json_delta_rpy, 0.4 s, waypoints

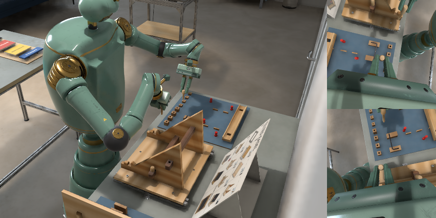R 348 32 166, 6 50 -86, 99 -12 0, 14. L 407 204 169, -6 -50 -86, -99 11 0, 14. Base. Camera 753 -1193 1037, -25 79 -56, 95 32 2

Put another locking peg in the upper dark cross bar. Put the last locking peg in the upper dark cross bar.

{"right": {"position": {"x": -8.0, "y": -157.3, "z": 5.7}, "rotation": {"roll": -0.2, "pitch": 0.2, "yaw": 0.1}, "grip": 0.00}, "left": {"position": {"x": 52.8, "y": -76.8, "z": 34.7}, "rotation": {"roll": 0.0, "pitch": -0.2, "yaw": 0.1}, "grip": 0.00}, "base": {"forward": 0.0, "left": 0.2, "turn_left": 0.0}}
